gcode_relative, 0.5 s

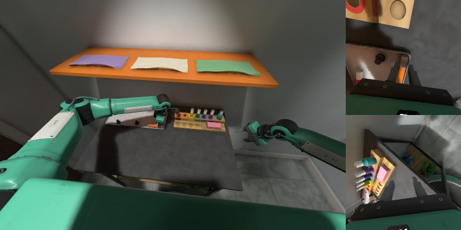R 513 -342 94, 35 35 -87, -62 -61 -50, 50. L 588 141 40, 0 18 -98, -100 1 0, 28. Base. Head 6 49. Camera 133 6 669, 65 7 -75, 10 -100 0

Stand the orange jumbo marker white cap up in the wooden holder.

T2 G91 G1 X2.1 Y0.3 Z-10.3 A-0.4 B-0.5 C0.0 S27.7
